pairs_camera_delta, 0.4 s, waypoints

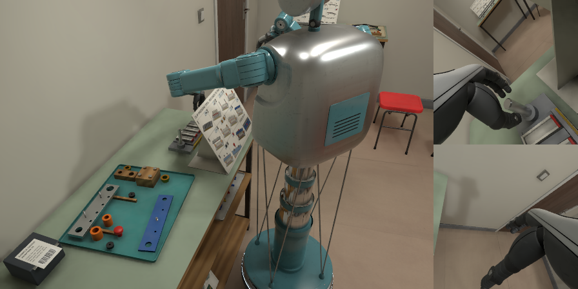R 238 -435 1624, 3 82 57, -50 -48 72, 96, tips 15 -12 123, 21 106 124, 4 106 125. L -93 -187 1655, 0 81 58, -35 54 -76, 44, tips 15 -17 124, 24 -76 125, 6 -76 125. Base. Camera 898, -3 -82 -57

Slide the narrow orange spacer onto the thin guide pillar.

R: position x=+0 y=+0 z=+0 | L: position x=-29 y=-2 z=-73 rotation rx=-0.2 ry=-9.1 rz=-6.9 grip=+1 thumb thumb_x=+0 thumb_y=+0 thumb_z=+0 index index_x=+0 index_y=+0 index_z=+0 middle middle_x=+0 middle_y=+0 middle_z=+0
